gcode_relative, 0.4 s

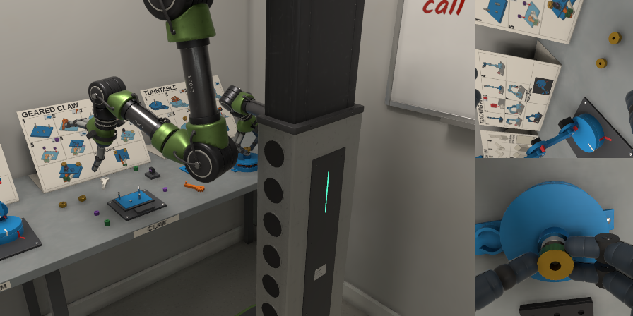R 409 -265 64, 1 0 -100, 8 100 0, 19, tips 0 -19 129, 12 17 130, -12 17 130. L 464 341 232, 80 21 -56, -54 -14 -83, 126, tips 0 75 145, 12 -74 147, -12 -74 147. Base. Camera -733 751 692, 70 -59 -39, -65 -76 -1

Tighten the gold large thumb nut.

T1 G91 G1 X0.1 Y-0.8 Z-0.2 A-0.2 B0.3 C-0.3 S21.4
T1 M100 (thumb) 0.0 -7.8 2.8
T1 M100 (index) 0.0 5.6 1.7
T1 M100 (middle) 0.0 6.1 1.9
